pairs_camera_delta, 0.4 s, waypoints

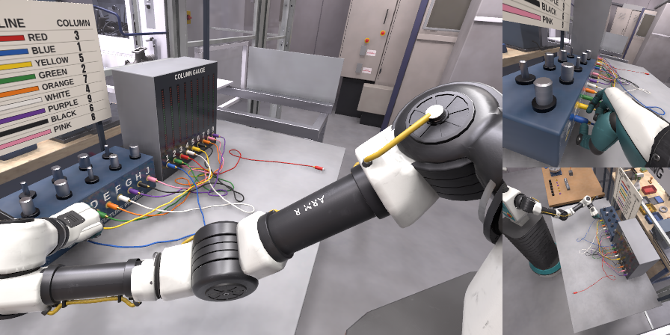R -392 147 628, -40 54 74, 43 -60 67, 12, tips 18 28 107, 17 66 108, 7 43 69, -10 41 60, -22 40 55. Base. Camera 515, 8 -87 -48

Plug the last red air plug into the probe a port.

position x=+33 y=-4 z=-25 rotation rx=-14.5 ry=-7.2 rz=-23.1 grip=-1 thumb thumb_x=+0 thumb_y=+0 thumb_z=+0 index index_x=+0 index_y=-1 index_z=+0 middle middle_x=+0 middle_y=+0 middle_z=+5 ring ring_x=+0 ring_y=+0 ring_z=+5 little little_x=+1 little_y=+0 little_z=+4 | base forward=+0 left=+0 turn_left=+0.0
